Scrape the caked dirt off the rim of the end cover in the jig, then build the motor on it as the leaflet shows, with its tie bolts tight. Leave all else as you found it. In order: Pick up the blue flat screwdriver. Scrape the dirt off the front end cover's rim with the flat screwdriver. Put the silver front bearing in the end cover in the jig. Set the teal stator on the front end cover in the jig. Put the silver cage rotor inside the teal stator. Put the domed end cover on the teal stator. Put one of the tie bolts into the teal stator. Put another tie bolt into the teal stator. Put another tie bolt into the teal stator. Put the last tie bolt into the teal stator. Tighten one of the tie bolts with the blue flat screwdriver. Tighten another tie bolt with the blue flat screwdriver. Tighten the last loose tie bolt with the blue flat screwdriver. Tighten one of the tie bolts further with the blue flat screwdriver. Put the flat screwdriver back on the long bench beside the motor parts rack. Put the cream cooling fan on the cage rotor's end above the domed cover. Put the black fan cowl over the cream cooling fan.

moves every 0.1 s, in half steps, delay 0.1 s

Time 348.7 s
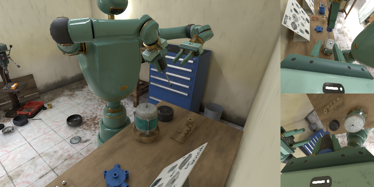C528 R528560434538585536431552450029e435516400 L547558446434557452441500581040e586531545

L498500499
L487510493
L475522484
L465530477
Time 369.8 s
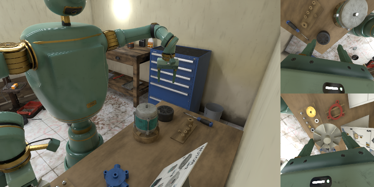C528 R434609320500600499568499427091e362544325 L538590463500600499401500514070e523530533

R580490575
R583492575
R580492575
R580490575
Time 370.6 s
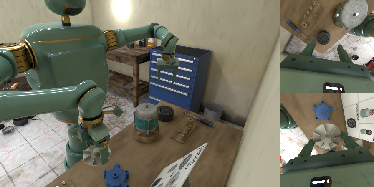C528 R470605353500600499568499427091e403544326 L538590463500600499401500514070e523530533

R578490571
R562492558
R549492543
R531494527
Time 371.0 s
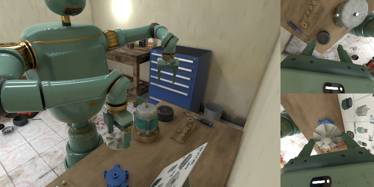C528 R483603365500600499568499427091e417542332 L538590463500600499401500514070e523530533

R518496517
R509498508
hold
hold
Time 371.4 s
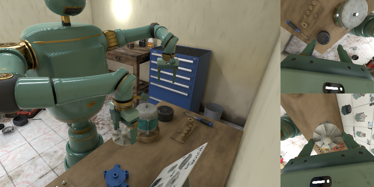C528 R487603368501600499568499427091e423542335 L538590463500600499401500514070e523530533

hold
B500501500
B498505500
B496511500
B494517500
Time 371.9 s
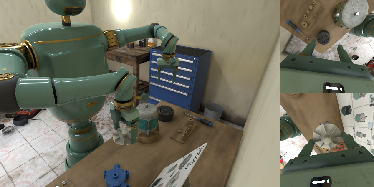C528 R488603369501600500568499427091e423542336 L538590464500600499401500514070e524530534

B492522500
B490527500
B488531500
B487536499
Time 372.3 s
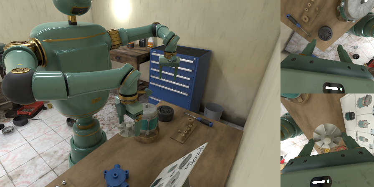C528 R492603382501600500568499427091e427542350 L542590477500600499401500514070e528530548

B486539499
B485541500
B485542500
B484544500
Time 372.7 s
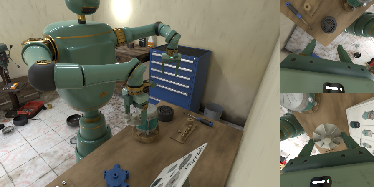C528 R498603400501600499568499427091e433542367 L548590495500600499401500514070e534530565

B484543500
B485542500
B486541500
B486538500
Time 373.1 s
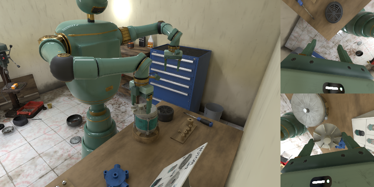C528 R504603419501600499568499427091e439542386 L555590514500600499401500514070e540530584

B487535500
B489531500
B490526500
B492521500
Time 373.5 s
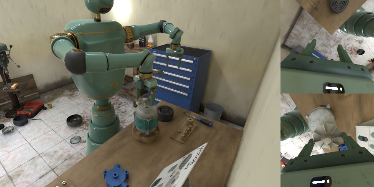C528 R509603433501600499568499427091e444542400 L559590528500600499401500514070e545530598

B495516499
B496510500
B498504500
hold
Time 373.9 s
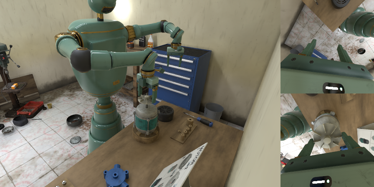C528 R510603438501600499568499427091e445542405 L561590533500600499401500514070e546530603

hold
hold
hold
hold
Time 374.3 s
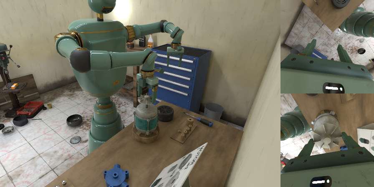C528 R510603438501600499568499427091e445542405 L561590532500600499401500514070e546530603

hold
hold
hold
hold
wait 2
